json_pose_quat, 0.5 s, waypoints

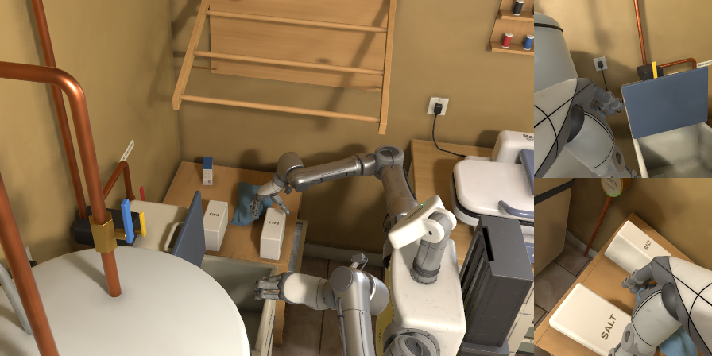R 510 -524 160, -24 0 -97, 97 0 -24, 104, tips 9 -10 133, 25 112 135, 7 113 135, -11 113 131. L 389 166 555, 34 -40 -85, -94 -12 -32, 104, tips 9 10 133, 25 -112 135, 6 -113 135, -11 -113 131. Camera 330 1039 1595, 10 -77 -63, -99 -16 4
{"right": {"position": [0.510, -0.524, 0.160], "rotation": [0.085, -0.703, -0.702, 0.083], "gripper": 0.104, "thumb": [0.009, -0.010, 0.133], "index": [0.025, 0.112, 0.135], "middle": [0.007, 0.113, 0.135], "ring": [-0.011, 0.113, 0.131]}, "left": {"position": [0.389, 0.166, 0.555], "rotation": [0.032, 0.698, -0.662, 0.272], "gripper": 0.104, "thumb": [0.009, 0.010, 0.133], "index": [0.025, -0.112, 0.135], "middle": [0.006, -0.113, 0.135], "ring": [-0.011, -0.113, 0.131]}}

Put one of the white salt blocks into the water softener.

{"right": {"position": [0.491, -0.520, 0.076], "rotation": [0.086, -0.705, -0.699, 0.084]}, "left": {"rotation": [0.032, 0.697, -0.662, 0.272]}}
